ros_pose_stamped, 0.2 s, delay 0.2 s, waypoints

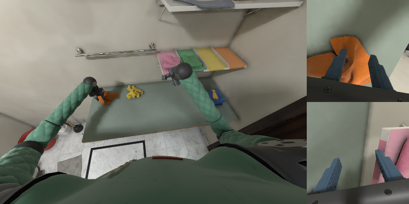R 661 -223 1101, 61 1 -79, 75 30 58, 62. L 760 381 850, 0 3 -100, -3 100 3, 40. Base. Head -9 54. Camera 134 -10 1602, 57 -9 -82, -15 -99 0
right_pose: {position: {x: 0.6610, y: -0.2231, z: 1.1009}, orientation: {x: 0.559, y: 0.764, z: 0.194, w: 0.258}}
right_gripper: {position: 0.0621}
left_pose: {position: {x: 0.7603, y: 0.3815, z: 0.8495}, orientation: {x: -0.017, y: 1.000, z: 0.015, w: 0.000}}
left_gripper: {position: 0.0404}
base: {forward: 0.0000, left: 0.0000, turn_left: 0.000}
head: {pan: -0.151, tilt: 0.949}

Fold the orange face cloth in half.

right_pose: {position: {x: 0.6584, y: -0.1509, z: 1.0413}, orientation: {x: 0.526, y: 0.806, z: 0.148, w: 0.227}}
left_pose: {position: {x: 0.7646, y: 0.3679, z: 0.8377}, orientation: {x: -0.013, y: 1.000, z: 0.011, w: 0.001}}
base: {forward: 0.0000, left: 0.0003, turn_left: 0.000}
head: {pan: -0.152, tilt: 0.947}
